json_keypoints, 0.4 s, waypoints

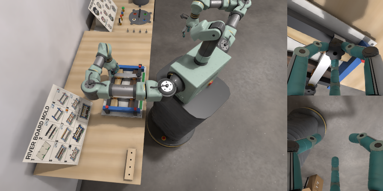R 334 -354 170, 0 0 -100, -29 -96 0, 64, tips 0 -40 147, 35 20 147, -35 20 146. L 477 297 101, 0 0 -100, 97 23 0, 28, tips 0 23 147, 19 -11 146, -18 -11 147. Base. Camera -154 519 1002, 34 -27 -90, -65 -76 -1
{"right": {"points": [333.7, -354.8, 290.0, 345.8, -314.0, 170.2, 321.7, -394.5, 169.8], "thumb": [0.0, -40.0, 146.9], "index": [34.7, 20.0, 146.8], "middle": [-34.7, 20.0, 146.5]}, "left": {"points": [477.2, 296.4, 220.5, 500.2, 302.4, 100.5, 453.1, 291.3, 100.6], "thumb": [0.0, 22.6, 146.7], "index": [19.1, -11.5, 146.4], "middle": [-18.5, -11.4, 146.6]}, "base": [0.0, 0.0, 0.000]}

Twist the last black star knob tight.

{"right": {"points": [334.3, -354.3, 289.8, 345.8, -314.1, 169.7, 322.8, -394.9, 169.8], "thumb": [0.0, -40.8, 146.4], "index": [35.1, 20.2, 146.5], "middle": [-35.2, 20.4, 146.5]}, "left": {"points": [477.2, 296.4, 220.7, 491.1, 287.1, 100.7, 463.1, 305.7, 100.7], "thumb": [0.0, 5.6, 138.7], "index": [-1.0, 0.4, 134.3], "middle": [1.5, 2.7, 134.6]}, "base": [0.2, -0.2, 0.000]}
